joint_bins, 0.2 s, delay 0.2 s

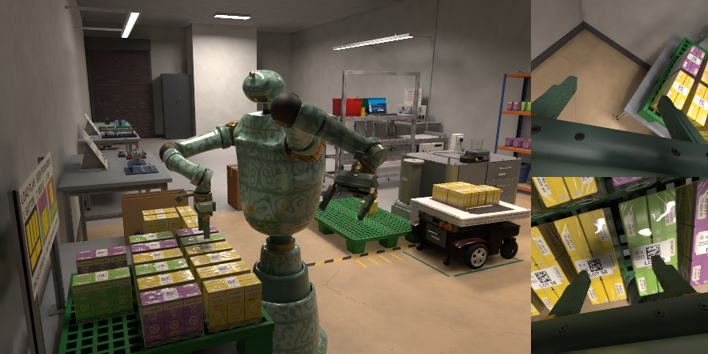R joints 86 12 -99 106 -135 98 80, 369 10 318, 0 0 -100, -24 -97 0, 84. L joints 129 26 88 135 56 131 -18, 220 559 514, 74 16 -66, 21 -98 0, 110. Torso joints 324. Base. Camera 983 1283 838, -56 -80 -22, -82 58 0

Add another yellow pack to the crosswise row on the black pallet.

128 123 129 123 129 129 128 194 128 128 128 128 128 128 128 255 128 128 128 128
